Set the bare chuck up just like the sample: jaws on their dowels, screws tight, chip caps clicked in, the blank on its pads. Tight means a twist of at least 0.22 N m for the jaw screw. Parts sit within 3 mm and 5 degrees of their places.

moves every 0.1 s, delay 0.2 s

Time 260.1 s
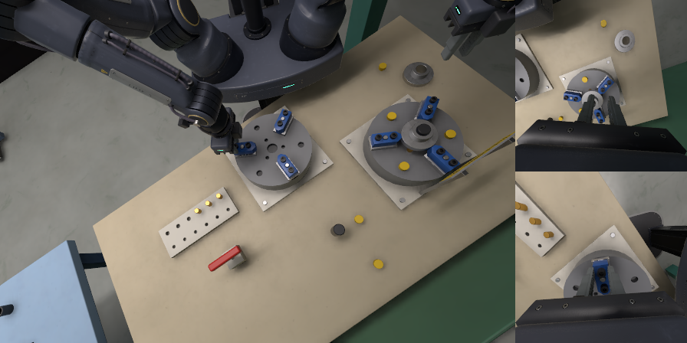C571 R454661318500600500480500598024e402545329 L583621345499600500599501514024e552526406

R500500501500438499500
R499499501499438499500
R499499501499437499500e487513495
R499499501499438500500
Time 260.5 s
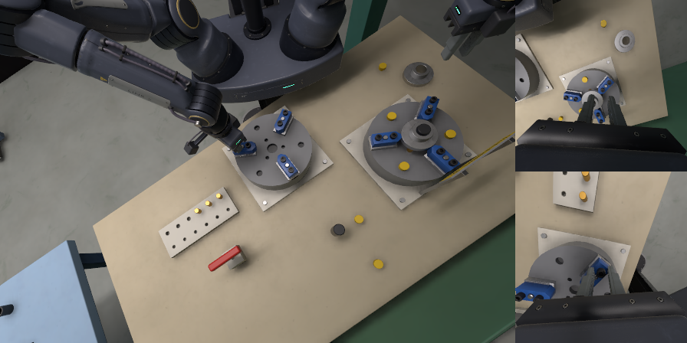C571 R454661318500600500411500546024e397550327 L583621345499600500599501514024e552526406

R500500501500438500500
R500500501500442499476
R500499500500461499500
R499499501500482500500
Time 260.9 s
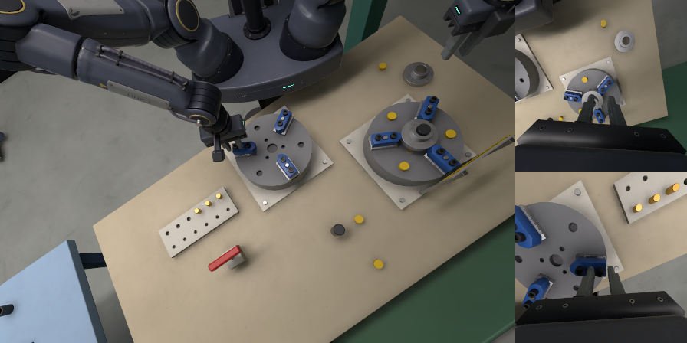C571 R454661318500600500405500470024e394553325 L583621345499600500599501514024e552526406

hold
R500500501
hold
hold
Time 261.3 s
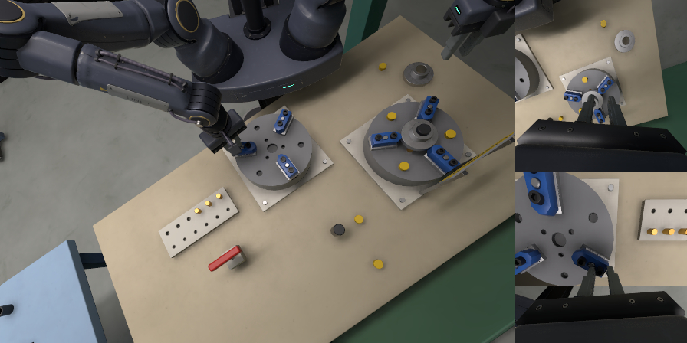C571 R455661318500600501422501437016e392555325 L583621345499600500599501514024e552526406

hold
hold
R498500500499525500500e502497502
R498500500499550501500
R498500500500562501500
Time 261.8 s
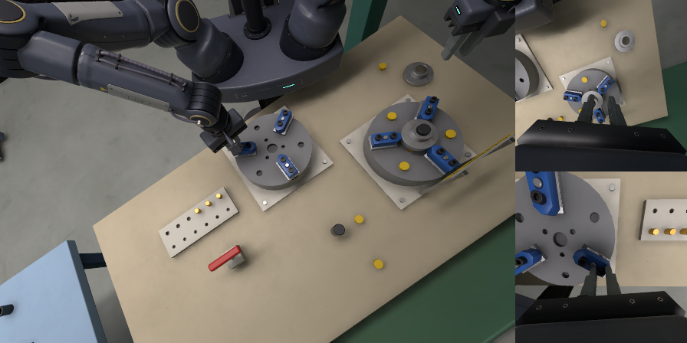C571 R455661318501600500415501447015e392555325 L583621345499600500599501514024e552526406

R498500499500563501500
R498500499500563501500
R498500499500563501500e511490505
R498500500500564501500
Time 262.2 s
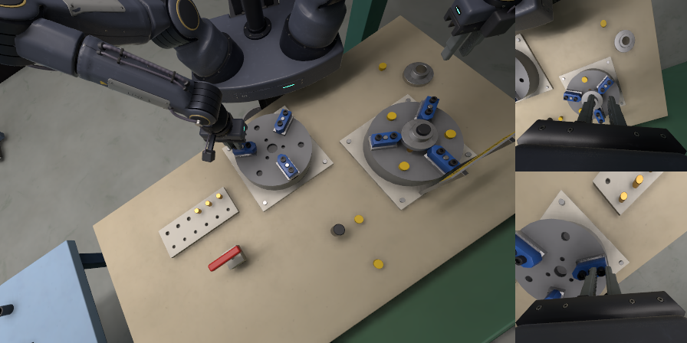C571 R455661318501600500405500531015e397550327 L583621345500600500599501514024e552526406

R498500500500563501500
R498500500500564501500
R498500500500564501500
R498500500500564501500e513491505
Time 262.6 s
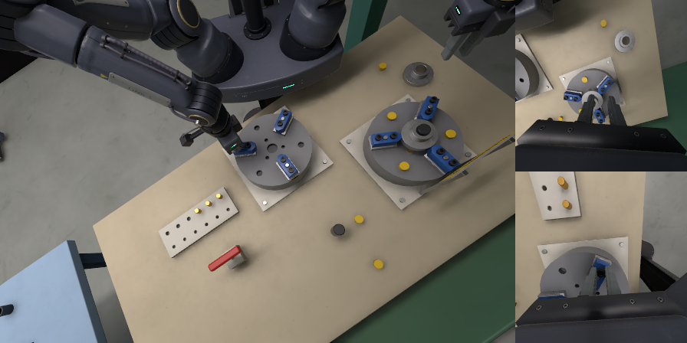C571 R455661318501600500455500589015e400547329 L583621345500600500599501514024e552526406

R498500500500564501500
R498500500500563501500
R498500500500562501500
R498500500500564501500
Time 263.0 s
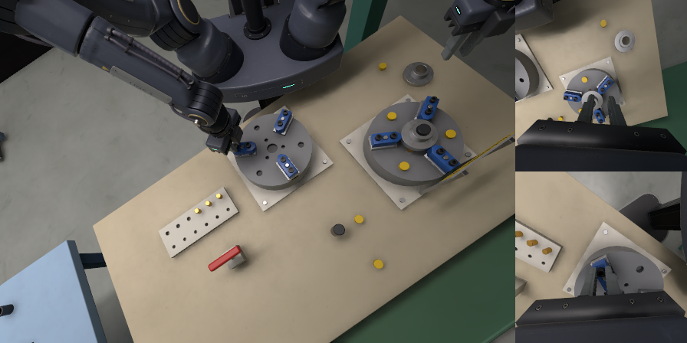C571 R455661318500600500551500586015e408541332 L583621345500600500599500514024e552526406

R498500500500563500500
R498500500500563500500e513493506
R498500500500563501500
R498500500500563501500
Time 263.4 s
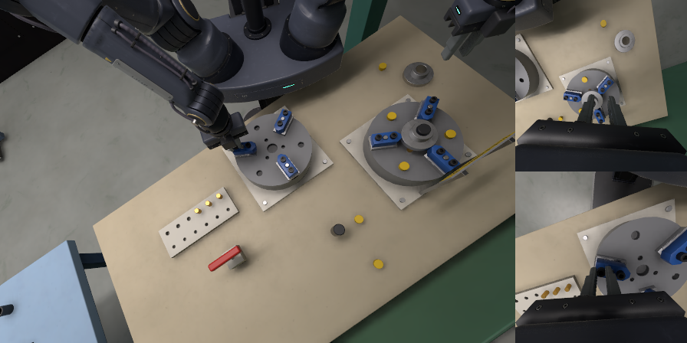C571 R455661318500600500599500513015e414538335 L583621345499600500599501514024e552526406

R498500500500562501500
R498500500500562500500
R498500500500563500500
R498500500500564501500e518495508
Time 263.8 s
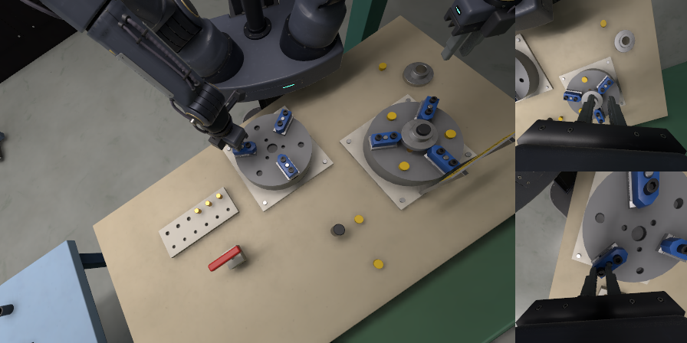C571 R455662318500600500573500432015e421535338 L583621345499600500599501514024e552526406

R498500500500563501500
R498500500500564501500
R498500500500559501510
R498500500500540501509
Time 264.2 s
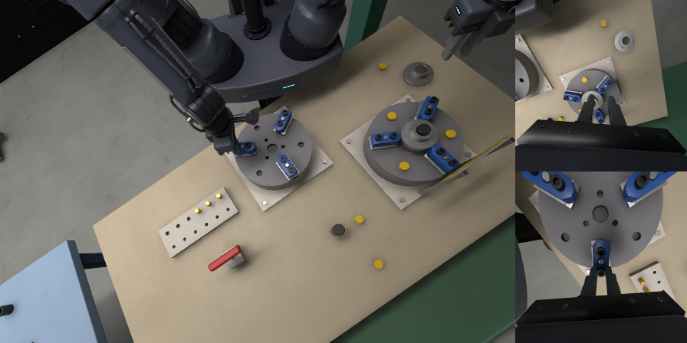C571 R455662318501600500492500400015e428533341 L583621345499600500599501514024e552526406

R498500499500518500500e512498504
hold
hold
hold
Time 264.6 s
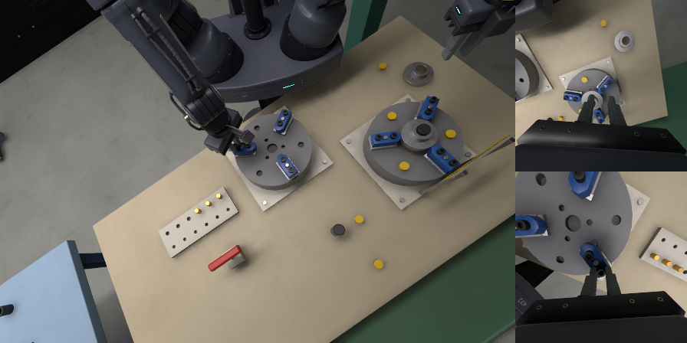C571 R455662318501600501456501410015e433532343 L583621345499600500599501514024e552526406

hold
hold
hold
hold
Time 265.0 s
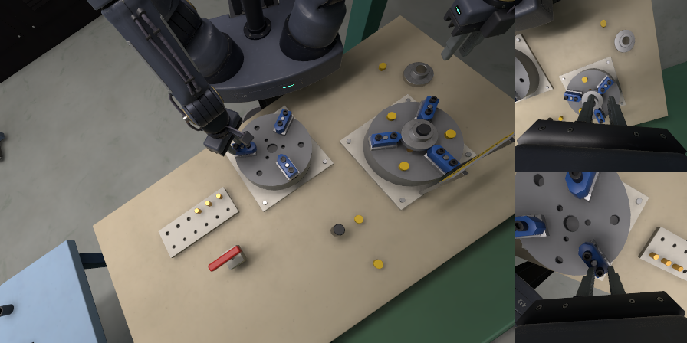C571 R454662318500600501456501410024e434532343 L583621345499600500599501514024e552526406

hold
R499499501499476500500
R499499501499451500500
R499500502500439500500
R500500501500437500500e478505490
R500499501500438499500
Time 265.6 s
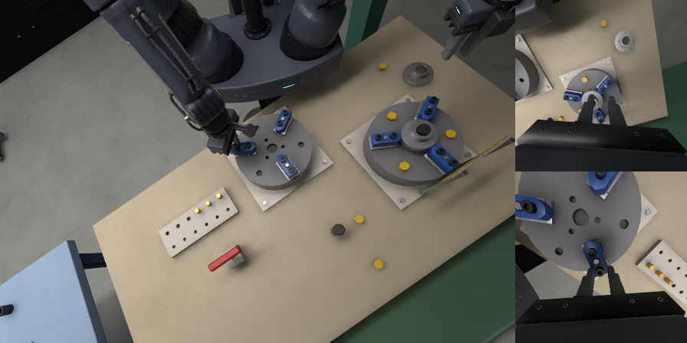C571 R454662318500600500499500400024e429533341 L583621345499600500599501514024e552526406

R499499501500438499500
R499499501500439500500
R499499501500438500500
R500499501500438499500
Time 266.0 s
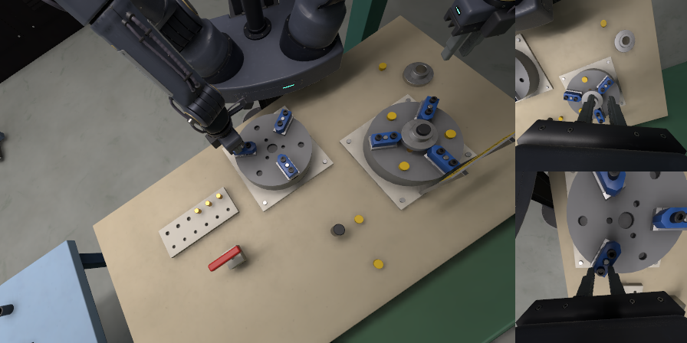C571 R454662318500600500578500437024e421535338 L583621345499600500599501514024e552526406

R499500501500439499500
R499500501499438499500e482509491
R499500501499439500500
R499500501500439500500
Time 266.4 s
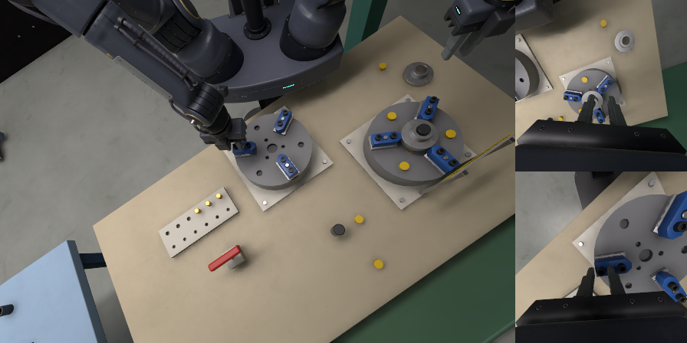C571 R454661318500600500598500521024e413538335 L583621345499600500599501514024e552526406

R500499501500439500500
R500499501500438500500
R499499501500439500500
R499500501500437499500
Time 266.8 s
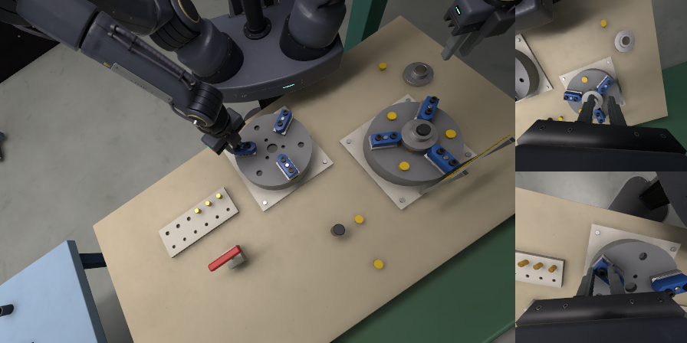C571 R454661318500600500545500589024e408541332 L583621345499600500599501514024e552526406

R500500501500438499500
R500500501500439499500e485512493
R499499500499438500500
R499499501499438500500
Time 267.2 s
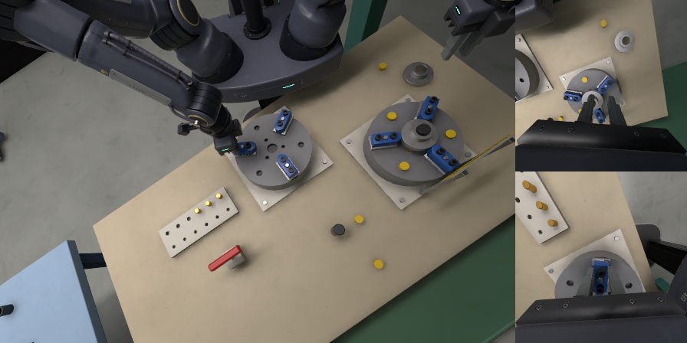C571 R454661318500600500458500591024e402546329 L583621345499600500599501514024e552526406

R500499501500438499500
R500500501500440499500
R499500501500439499500e487514494
R499499501499438500500
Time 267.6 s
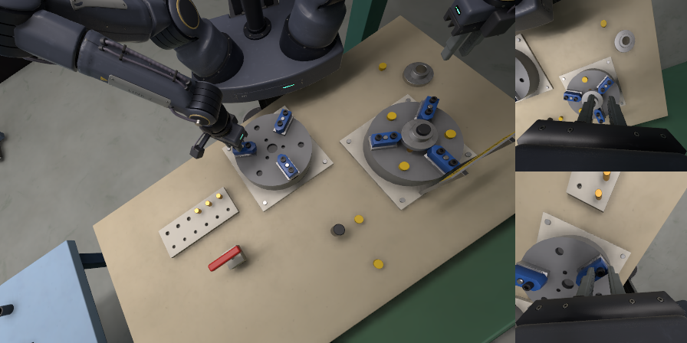C571 R454661318500600500406500534024e398549328 L583621345499600500599501514024e552526406

R499499500499442500476
R500500501500462500500
R500500501500482499500
hold
